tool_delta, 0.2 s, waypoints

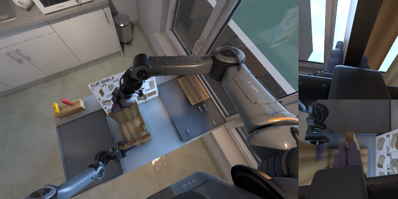R -175 631 163, -52 75 -41, -56 6 83, 6. L -90 838 3, 91 -2 40, -40 0 91, 20. Base. Camera 965, 0 94 33, 100 0 0

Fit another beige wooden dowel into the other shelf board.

R497500502500499500499 L499500501500501500480 B500500500
